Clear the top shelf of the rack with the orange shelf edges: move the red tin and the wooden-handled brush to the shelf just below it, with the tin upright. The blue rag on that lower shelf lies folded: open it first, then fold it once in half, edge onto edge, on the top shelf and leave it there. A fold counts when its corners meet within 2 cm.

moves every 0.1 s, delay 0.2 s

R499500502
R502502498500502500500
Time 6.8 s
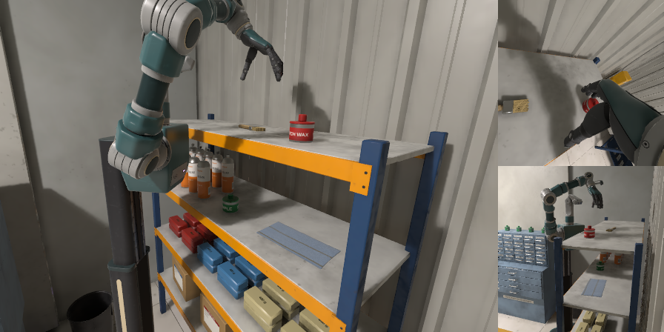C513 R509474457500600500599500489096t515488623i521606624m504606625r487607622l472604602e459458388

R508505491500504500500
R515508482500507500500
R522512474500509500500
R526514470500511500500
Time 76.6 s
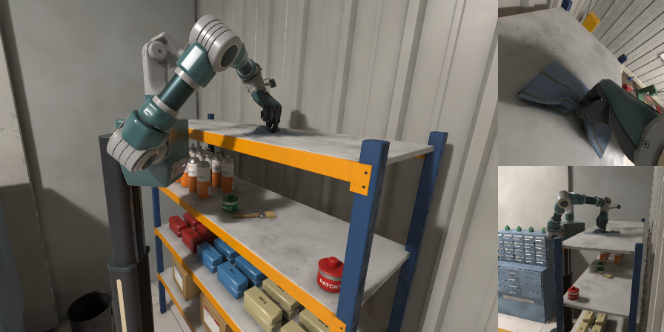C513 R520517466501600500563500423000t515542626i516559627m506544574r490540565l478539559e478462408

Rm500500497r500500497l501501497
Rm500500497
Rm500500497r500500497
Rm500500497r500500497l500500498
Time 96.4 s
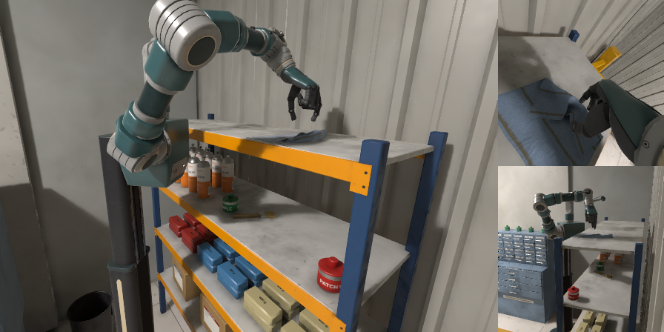C513 R540504428502600504592500461027t515517624i515576625m507544574r490540566l478539559e470467368

R490500509501482499500
R490500509501482499500t500497500i500503500
R490500510502482500500
R490500510502482500500t500496500i500504500
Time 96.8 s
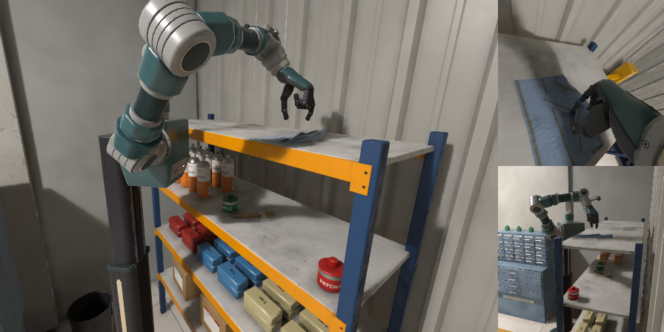C513 R536504432501600507599500487032t515515624i515579625m507544574r490540566l478539559e468471362

R490500510502482500500t500498500i500502500
R490499510502482500500t500496500i500504500e501510490
R490500510502482501500t501498500i500502500e501509491
R490500510501482501500t501496500i500504500
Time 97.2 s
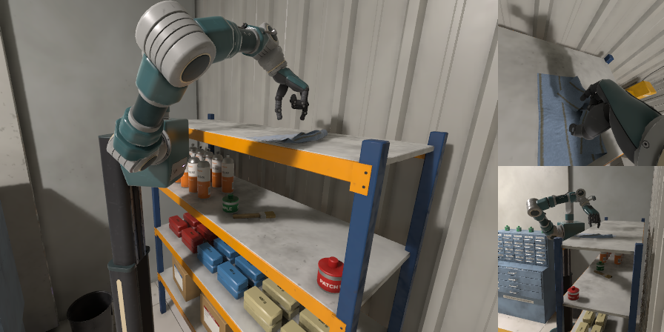C513 R532504436499600510599500513036t515511624i515582625m507544574r490540566l478539559e469475357

R490500510501482500500t500498500i500502500
R491500510502482500500t500496500i500503500
R490500509502483501500t500498500
R491500509501484501500t500497500i500503500
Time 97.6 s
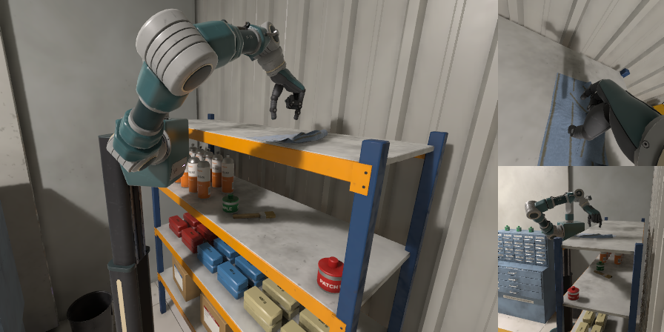C513 R528504440495599511591500542042t515508624i515586625m507544574r490540566l478539559e471481354

R492500509501485501500t500498500
R495500506501491501500
hold
hold
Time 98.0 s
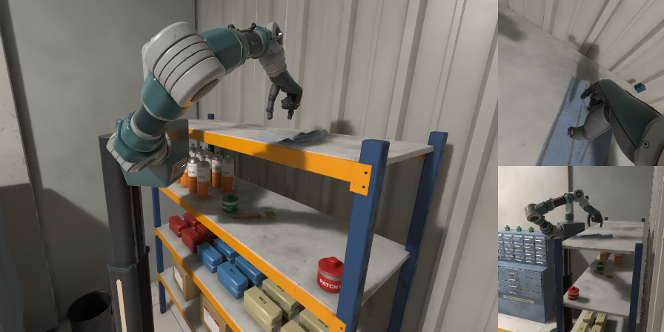C513 R525504442492599511581500559046t515505624i515589625m507544574r490540566l478539559e473484353

R498500502500500500500
Rt500498500i501503500m499500504r500500501
Rt500493500i502508500m499503520r500499514l501499504
Rt500487500i504510500m498524542r499510540l501501526
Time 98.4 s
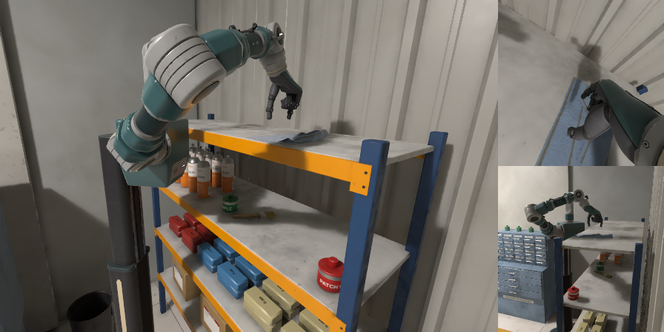C513 R525504442491599511581500559047t515505624i515589625m506543575r490540566l478539560e473484353

Rt500486499i505511500m498555546r497545554l497524546
Rt500490499m499553531r498561542l491557541
Rt500495499i502506499m500539510r499552518l492563518
Rm500518499r500530500l494544497
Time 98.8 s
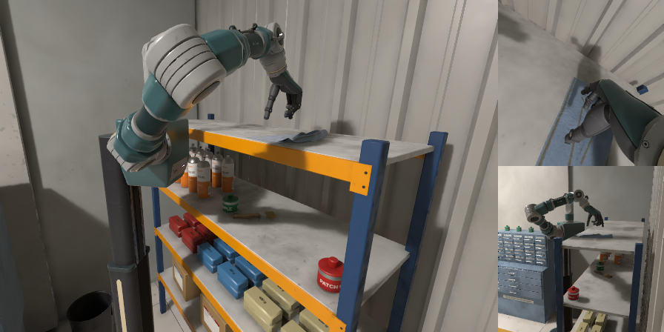C513 R525505442491599511581500559090t515490624i520603625m504588626r488575622l476559606e473484353

Rm500509499r500513498l501515495
R499501501500499500500t500502500i500499500m500502499r500505498l501504498
R499507501501497500500
R499514501502495501500t500504501i500498501m500497500r500498500
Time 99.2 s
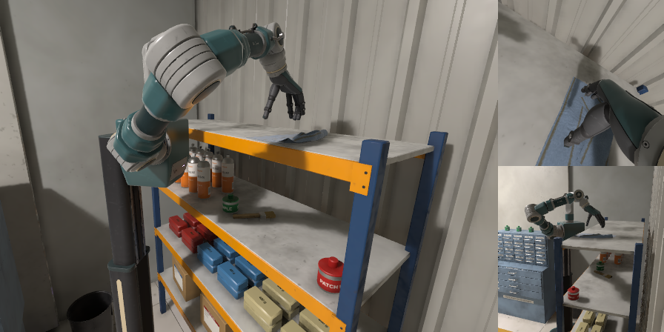C513 R525505442491599511581500559096t515488623i521605624m504606625r488605622l471602604e473484353

R500518500503494501500t500502501i500498501m500497500r500497500l500499501e502514492
R501518500504494502500t500503501i500497501m500497500r500496500l500498501e501515491
R500517501503495502500
R499514502502496501500
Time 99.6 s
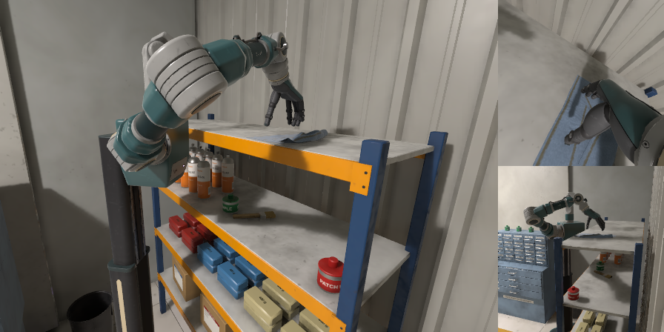C513 R525511442488598515575499566095t515492624i521602625m504602625r488602621l472601604e474490350

R499511502
R499508502
R498508501
R499507501
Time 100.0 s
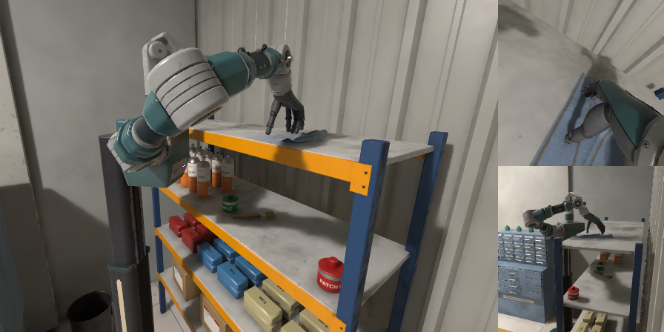C513 R525517442487598516573498569092t515493624i521601626m504601625r488601621l472601604e475493349

R499504501
hold
Rm500499501
hold
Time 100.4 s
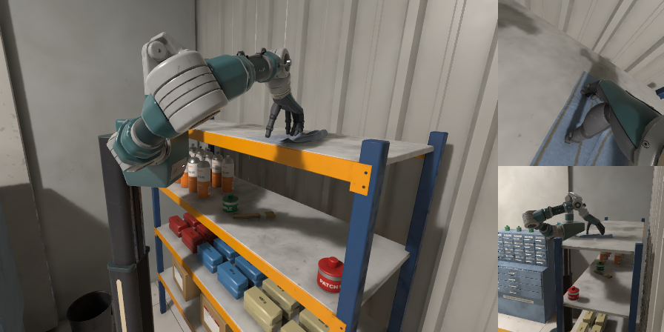C513 R525518442487598517573498568092t516493624i521601626m505601625r488601621l472601604e475494348

R499502502499500500500t499500500m499499501r499500501
R498502503494500496500
R497502504489500491500
R497503504486501488500
R497503502486503489500
R498503497491508493500m500499500
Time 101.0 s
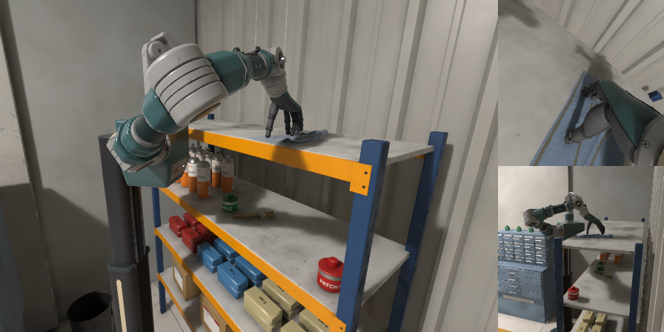C513 R525518442496600507573498569093t515493624i521601626m504600626r487601622l472601604e475492350

R499502491496514496500r501500499e489487500
R500502487499517498500m500500499
R500502487500518499500
R500502488500519500500t500501501m500501500
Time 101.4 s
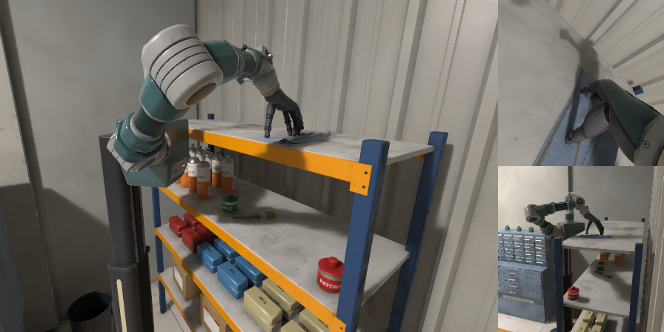C513 R525518439505600495583498555092t515493624i521601626m504600626r488601621l472601604e471484352

R500503489500519500500
R500503489499519499500
R499502489499519499500r500498500l500502499
R499503488500519499500t500505501i500498500m500498500r500495500l500497501e493491502
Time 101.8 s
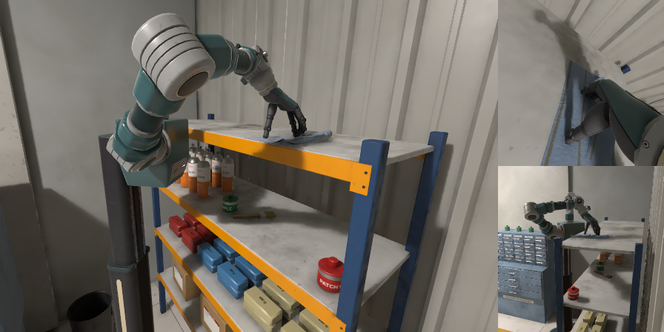C513 R526518433503600494595499531093t514493624i521601626m504601625r488601621l472601604e469481352

R500503488500518499500t501510502i500495501m500496500l500495502e493492502
R500503488500518499500r500496500e495493503
R501503488499519499500t500508501l500497502
R501503487499519499500t500504501i501500500r500498500
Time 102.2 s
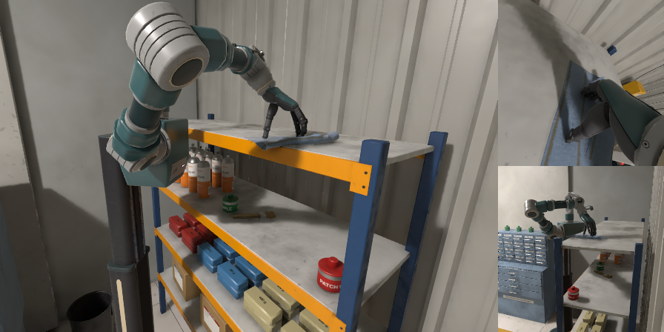C513 R526518428501600494600499504086t515496625i521597626m504598625r488596621l472597606e467477354

R501503488499519499500t500502500i500501499
R501503488500519499500t499500500r500498500
R500503488499518499500t499500500i500502499m500501500
R500503487499518499500l500499500
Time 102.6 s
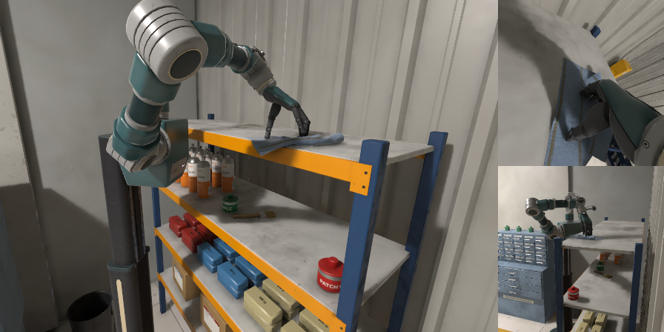C513 R527518422499600494597499477086t515495625i521596626m504597625r488594621l472595607e466474356

R500503487499519499500e498493507
R500503488499519499500t500503500
R499502488499519500500
R500502488499519500500
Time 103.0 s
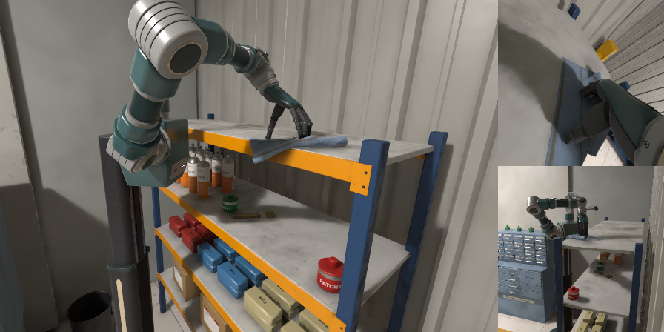C513 R527518417498600494588499452091t515492624i521598625m504598625r488593621l472594607e466471359

R501502488499519499500m500499500
R500502489499517499500r500499500
R499502490499515500500l500499501
R499502494499510500500
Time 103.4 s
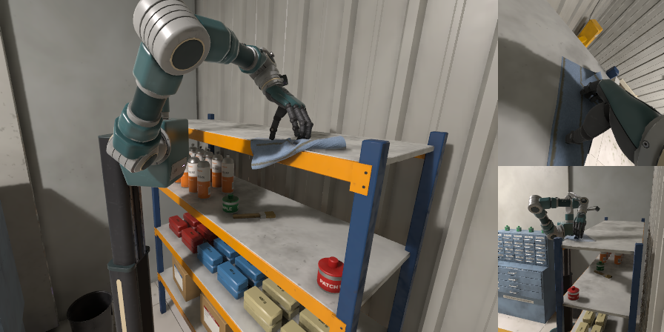C513 R528518412496600494572499431090t514493624i521598625m504597625r488593621l472594607e466470362

Ri500499500
hold
hold
hold
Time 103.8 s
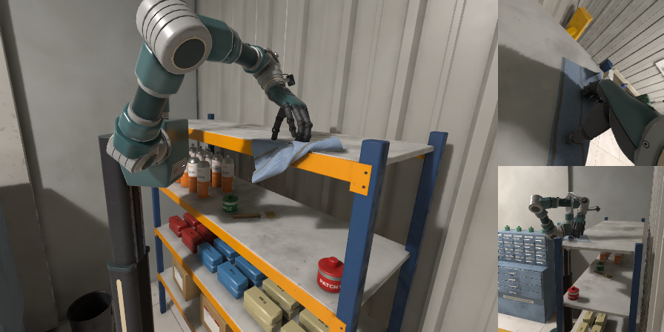C513 R528518410496600495566499425089t514493624i521598625m504597625r488593621l472593608e467470362

hold
hold
hold
hold
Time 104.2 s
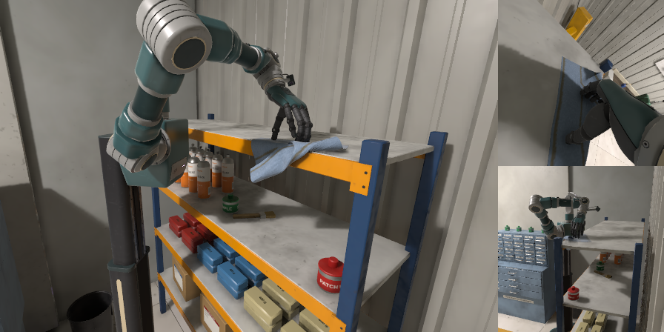C513 R528518410496600494566499425089t514493624i521597625m504597625r488593621l472593608e467470362

hold
hold
hold
R498499503495499495500
R498496505490498491500e495489509
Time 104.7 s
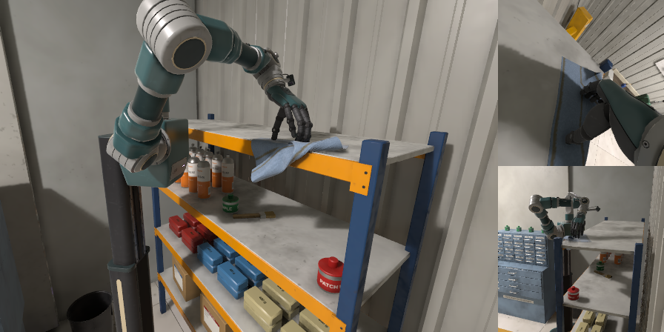C513 R528518410496600494566499425089t514493624i521598625m504597625r488593621l472593608e467470362

R499497507491493492500
R501499508495487495500t501501501i500503500m500504500r499508500l500507497
R503501506498483498500
R504502506499483500500m500503500
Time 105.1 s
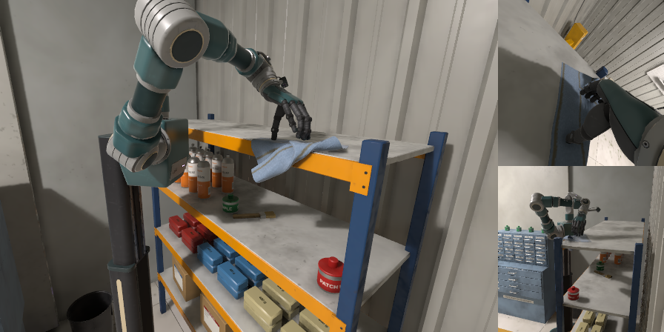C513 R528516411505599486571486431088t513494624i521597625m504597625r488593621l472593608e465467365

R504504507501483502500t502499500
R503505507502485504500
R502507505504490507500t502500500
R502509503505495509500e503508494
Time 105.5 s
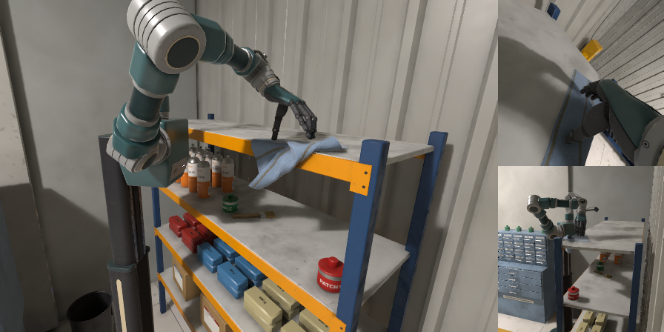C513 R530517413507599488586488450092t514493624i521600625m504600625r487600621l472600605e465470360

R501507502504498507500
hold
hold
hold
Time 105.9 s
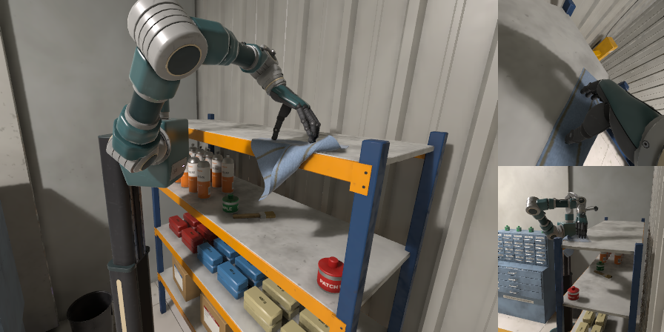C513 R531518414497600494590500456093t515493624i521601625m504601625r487600621l472600605e466473357

hold
Ri500499500
hold
Rt501501501m501499501
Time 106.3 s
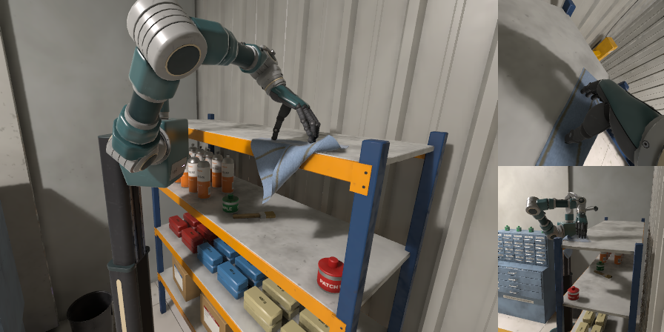C513 R531518414497600494590500456093t515493624i521601625m504601625r487600621l472600605e466473357

Ri500499501
hold
Rt501502500
Ri500499500
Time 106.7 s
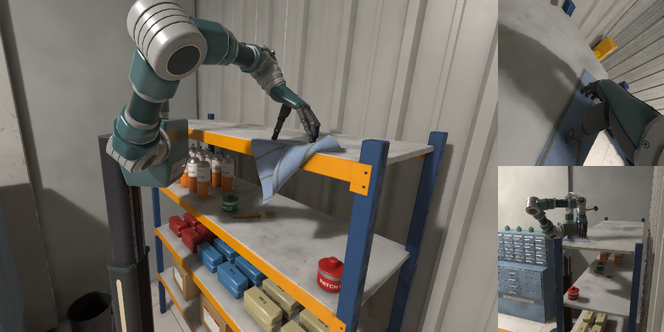C513 R531518414497600494590500456093t515493625i521601626m504601625r487600621l472600605e466473357

hold
Ri501498500m501498500
hold
hold
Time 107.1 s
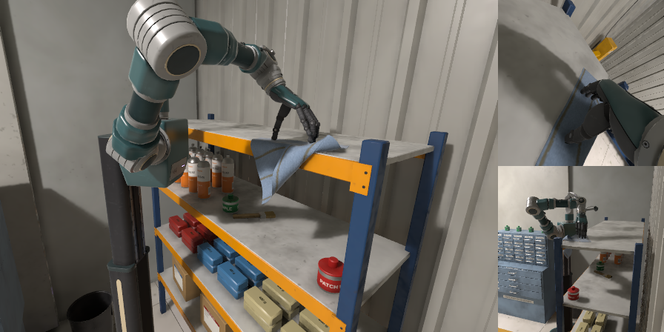C513 R531518414498600494590500456093t515492624i521600625m504601625r487600621l472600605e466473357

hold
R497504499500507501500t501503501i500499500
R496504496500513501500
R495504495500516501500
R494504494500516501500t501503501
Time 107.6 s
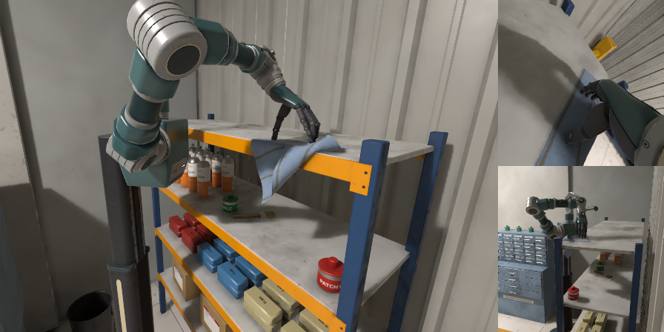C513 R531518413497600494587500450092t515493624i522600625m505600625r487600621l472600605e466472359

R494504494500517501500m499499501
R494504495500517501500
R494504495500516501500i499500500e501495507
R494505496500514501500e500495505
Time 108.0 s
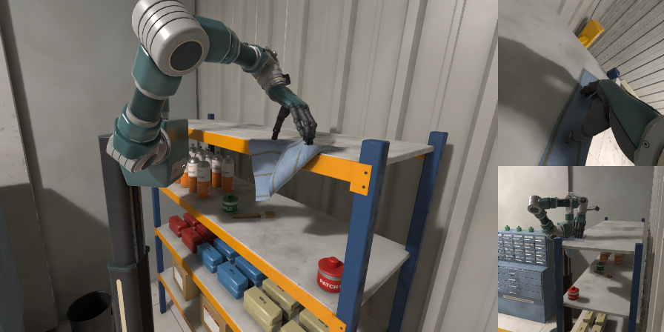C513 R529518411496600495575500434092t515493624i522600625m505600625r487600621l472600605e466471361

R495505498501509501500m499499500
hold
hold
Rm499499501
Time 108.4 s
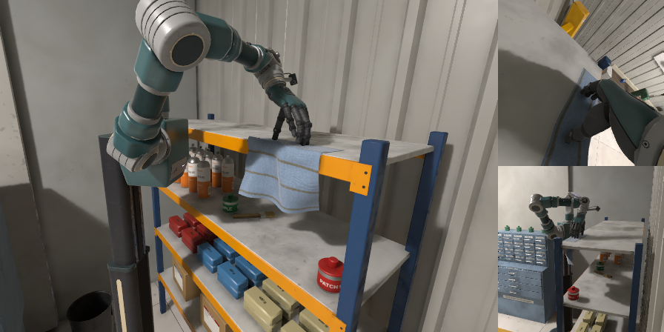C513 R527518409495600496561500421092t515493625i521600625m505601625r487600621l472600605e466469363

hold
hold
hold
Rt500503500
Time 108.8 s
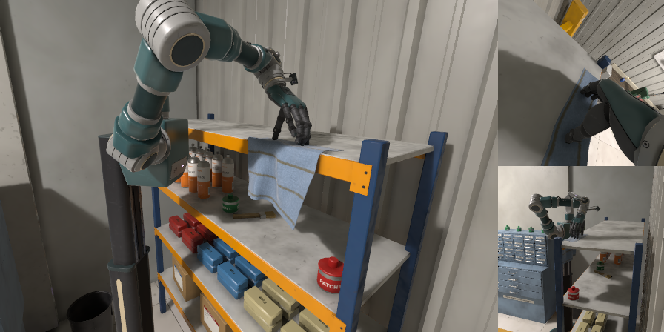C513 R527518409495600497561500421092t515493625i521600625m504601625r487600621l472600605e466469363

Rm499498501
hold
hold
hold
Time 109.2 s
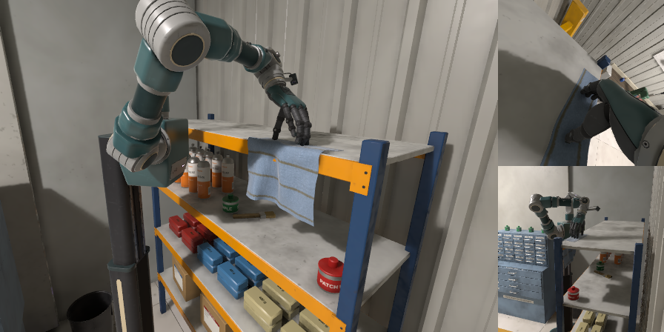C513 R527518409495600496561500421091t515494624i521600625m504601625r487600621l472600605e466469363

Rt500501500
Rt500501501i500500501
Rt500500501i500501501m500499501r500501500
R503504505i500501500l500501499
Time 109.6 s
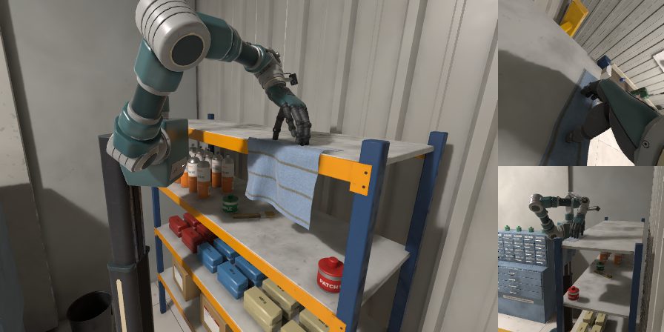C513 R527518409495600496561500421091t515494624i521600625m503600625r487600621l472600605e466469363

R510505510t501499500i500501500m500500501r500502500
R515505515t501499500m501501501
R517505517t502498500i501503499m501501501l500503498
R518505517
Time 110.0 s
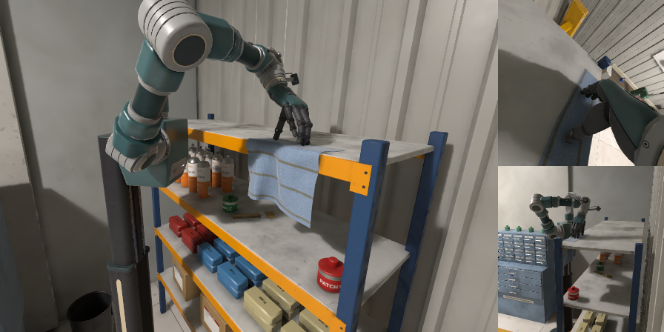C513 R530518411495600496561500420092t514493625i520600626m503601626r487602621l472598606e469468367

R517505515i502502499m502500500
R516505515m502499500
R516505515i502503499m502499500
R516505516t501500500
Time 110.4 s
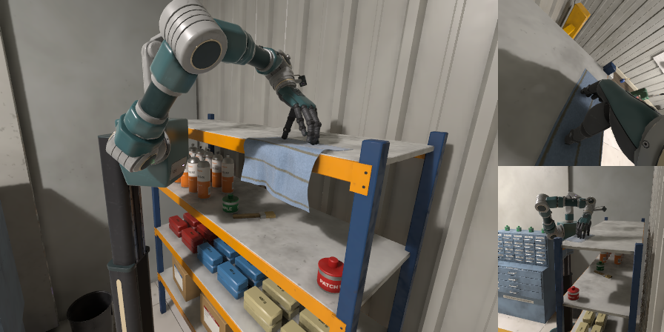C513 R536518416495600496561500420095t515491624i520601626m503603626r487602621l473598605e474468372

R516504516i501504499
R517504516501499501500
R517504516e511503517
R516504516m501498501
